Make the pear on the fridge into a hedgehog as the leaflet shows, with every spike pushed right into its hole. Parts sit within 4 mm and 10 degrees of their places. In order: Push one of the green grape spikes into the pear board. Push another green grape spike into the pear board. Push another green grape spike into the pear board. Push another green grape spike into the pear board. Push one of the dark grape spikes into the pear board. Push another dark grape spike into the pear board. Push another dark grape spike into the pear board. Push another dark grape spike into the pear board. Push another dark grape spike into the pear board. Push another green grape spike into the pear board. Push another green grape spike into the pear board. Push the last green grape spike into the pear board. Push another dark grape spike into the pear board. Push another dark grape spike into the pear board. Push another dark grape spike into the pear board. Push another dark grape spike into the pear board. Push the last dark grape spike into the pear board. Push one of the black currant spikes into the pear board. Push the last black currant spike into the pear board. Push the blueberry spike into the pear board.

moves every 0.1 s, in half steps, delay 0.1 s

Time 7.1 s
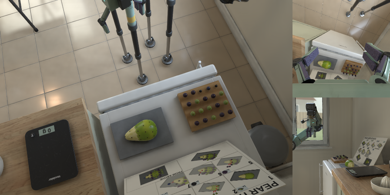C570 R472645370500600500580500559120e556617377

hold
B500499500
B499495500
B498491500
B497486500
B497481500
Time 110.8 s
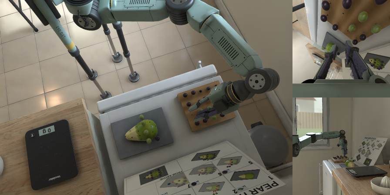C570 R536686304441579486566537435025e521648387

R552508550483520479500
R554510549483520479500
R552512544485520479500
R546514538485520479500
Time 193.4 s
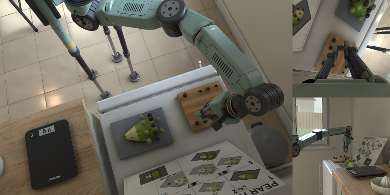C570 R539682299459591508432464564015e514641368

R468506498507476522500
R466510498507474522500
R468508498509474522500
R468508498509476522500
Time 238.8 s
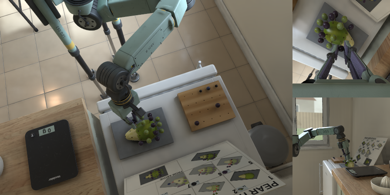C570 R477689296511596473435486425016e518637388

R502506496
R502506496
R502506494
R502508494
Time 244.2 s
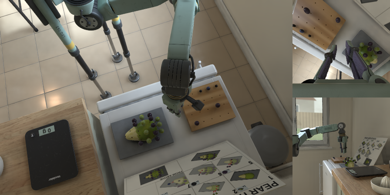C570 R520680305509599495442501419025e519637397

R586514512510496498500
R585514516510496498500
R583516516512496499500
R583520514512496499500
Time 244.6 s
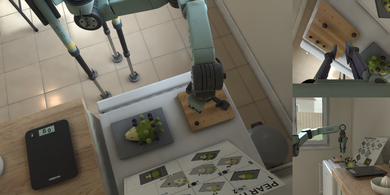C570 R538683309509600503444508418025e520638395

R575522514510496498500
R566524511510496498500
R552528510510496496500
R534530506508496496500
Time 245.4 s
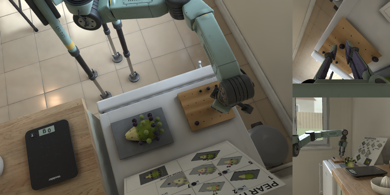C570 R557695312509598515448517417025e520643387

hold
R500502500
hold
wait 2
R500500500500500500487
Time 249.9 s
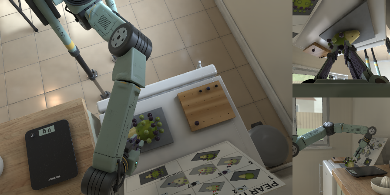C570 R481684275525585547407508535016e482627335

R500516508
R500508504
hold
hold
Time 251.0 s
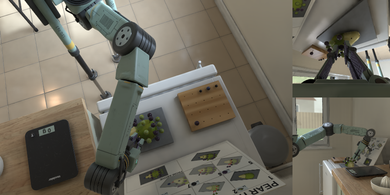C570 R481688277524585547407506536016e484628336

R500502502
R500502502
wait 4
R498502500
hold
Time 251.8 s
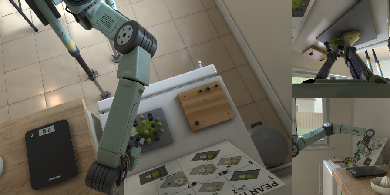C570 R481688277523585546407506536016e485627337

R500504500
R500504502
R500506504
R500508506
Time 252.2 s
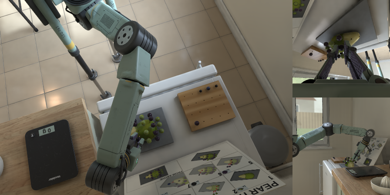C570 R481689277524585546407506536016e485628337

R500508506
R500506504500500498500
R500506504
R500506504
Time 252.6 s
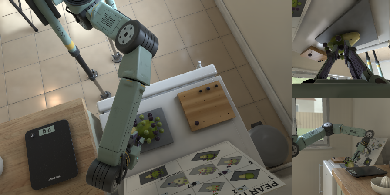C570 R481690278524585546407507537016e486628338

R500508504
R500510506
R500510506
R500508504
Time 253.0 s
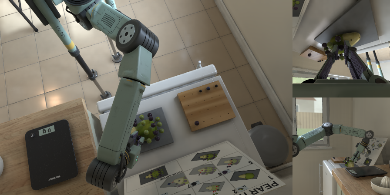C570 R481692279525585546407507537016e487628338

R502508504
hold
R502510504
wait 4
R500508502
R500506500
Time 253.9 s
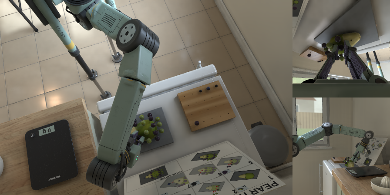C570 R481692279525585546407507537016e487628338

R500504500
R498502498
hold
hold
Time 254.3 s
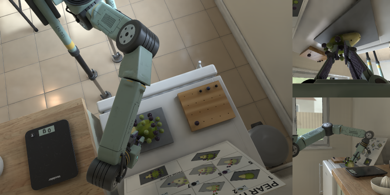C570 R481692279525585546407507537016e487628338

hold
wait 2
R498502500498500502515
R498502500498500502509
hold
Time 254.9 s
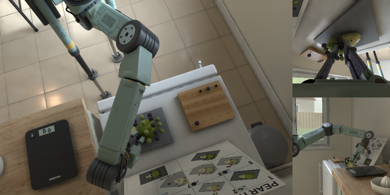C570 R481692279525585546407507537016e487628338

hold
R502498498
R502496498
R500494496
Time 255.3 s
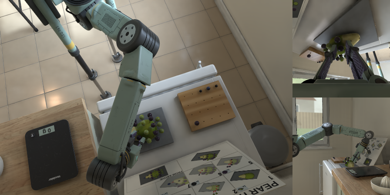C570 R481692279524586546407507537025e487628338

R496490496
R494486494
R494484492
R496484492
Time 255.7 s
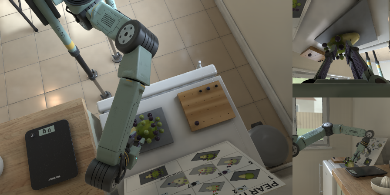C570 R480690278524586546407507537025e486627337

R498488494
R498494496
hold
hold
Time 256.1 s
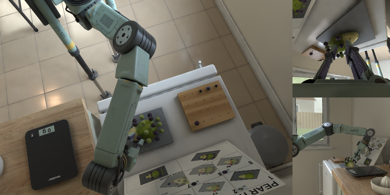C570 R480688277524586546407507537025e484627337

R500500500
hold
R500496498
R500488496
R508482496500502502500
R524478501500504506500
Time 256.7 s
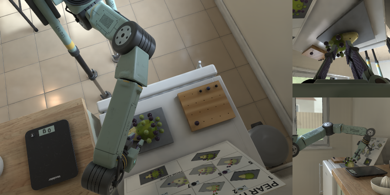C570 R480687276524586546407507537025e484627336

R544480506500506508500
R561484513500506508500
R573490517502506508500
R575494522502506508500
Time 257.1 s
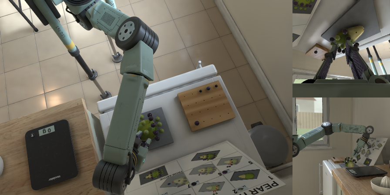C570 R488682277521587545408502540025e487626340

R573500523500506508500
R577504526500506508500e527498531
R581506528500506506500
R583508530500506506500
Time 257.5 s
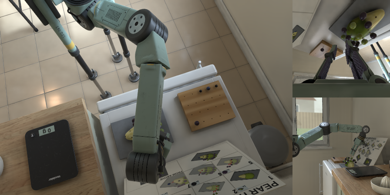C570 R505682282518588544410496544025e494626346

R585512532500506508500
R583516532500506508500
R577520530498506508500
R565524525498506506500
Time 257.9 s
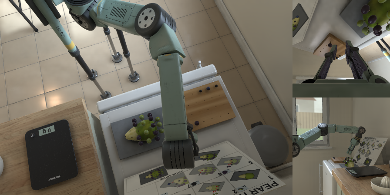C570 R523684289514589543413491548025e500628352

R553530519500506506500
R539534512500506506500
R522536507500504504500
R510532504
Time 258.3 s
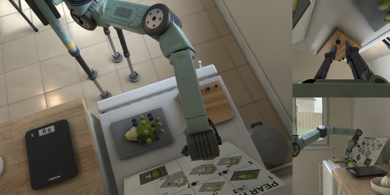C570 R535691293511590542416486552025e504633355

R502528502
R500520498
R500510498
R500504498
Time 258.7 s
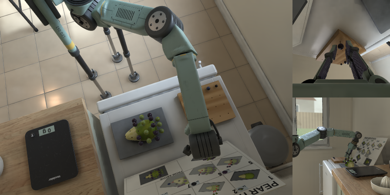C570 R536697294511590542416486552025e506635356

hold
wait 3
R500502500
R500504500
hold
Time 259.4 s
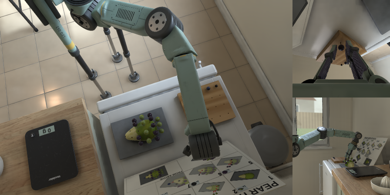C570 R536697294511590542416486552025e506636355

hold
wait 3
R500500498500500500487
hold
hold
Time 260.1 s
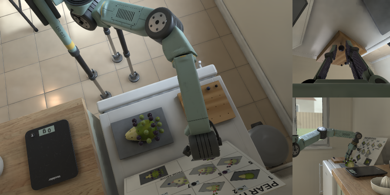C570 R536698293511590542416486552024e506636355

hold
hold
hold
R500500502500500500495
hold
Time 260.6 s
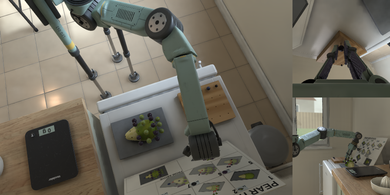C570 R536698293511590542416486552016e506636355

hold
hold
hold
R500492500
R500482500
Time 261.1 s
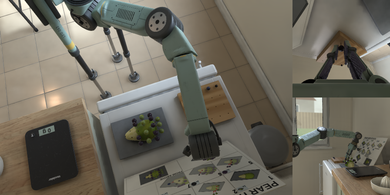C570 R536698294511590541416486552016e506636355

R498468498
R496456498
R484444499500492496500
R466438498500484494500
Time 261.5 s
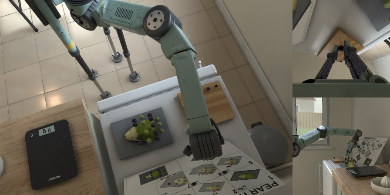C570 R535690293511590542416487552015e505634355

R446444493500480492500
R430456489500478492500
R420468488500478492500
R416474490500480494500e476472493
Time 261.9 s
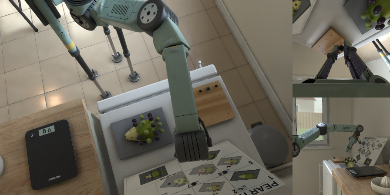C570 R523679292510590543408492539015e501627355

R414478490502480494500
R414484488502480492500
R419492486500480492500
R419496486500480494500
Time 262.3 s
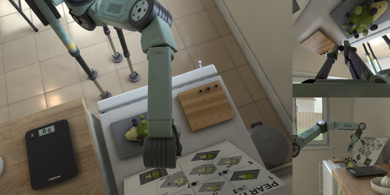C570 R505675289510589545403498525015e496622352

R417500486500480494500
R417506484500480492500
R426512489500480492500
R438516491500480492500
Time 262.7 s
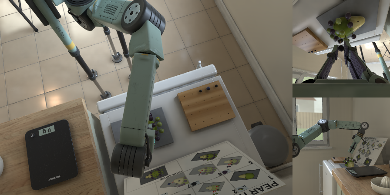C570 R487675286508588546401504510015e491620348

R456522494500482494500
R468530497500484494500
R486532497500490496500
R500532500500494498500
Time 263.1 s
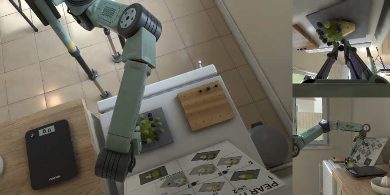C570 R478681285507588548400509497015e488621345

R506524502
R506516502
R502506500
R500502500e496494500
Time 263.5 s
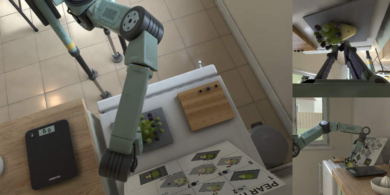C570 R479685285506588548401510496015e490623345

hold
hold
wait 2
R500502500502500498500
R502504498502500494500
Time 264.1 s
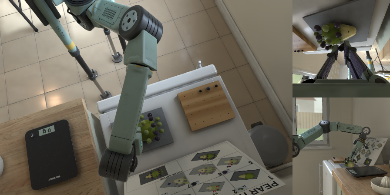C570 R479685285506588548401510496015e489622345

R502506498502500492500
R500504500500500494500
R498504500500500494500
R500504500
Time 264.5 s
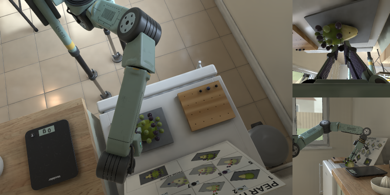C570 R479686285510587549401514496015e488622343

hold
R502502500
hold
hold
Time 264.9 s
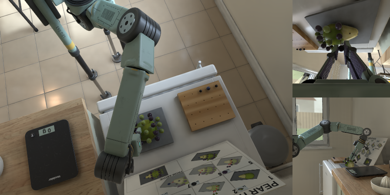C570 R479687285512586549401516496015e488622343

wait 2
R500502500
hold
R500504500502500498500
R500506500
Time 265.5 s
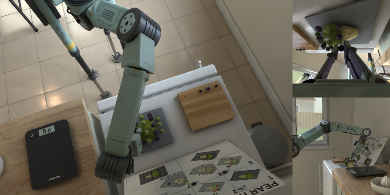C570 R479687285512586549401516496015e488622343

R502508500
R502510502
R502510502
R502510502
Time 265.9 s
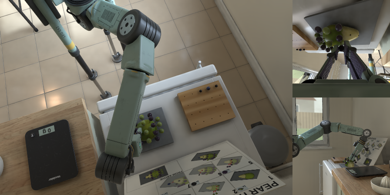C570 R479689285512586550401517496015e488623342

R502510500
R502512500
R500510500
R500510500
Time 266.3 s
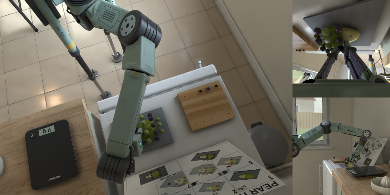C570 R480691285513586550402517496015e488624342

R502510500
R502512500
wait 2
R502512500498500500500
hold
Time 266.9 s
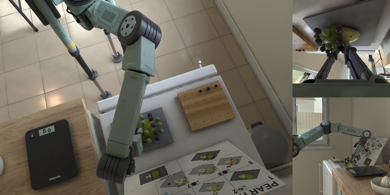C570 R480691285513585550402517496015e488624342

hold
R502508500
R502506500
R502504500
R502502500
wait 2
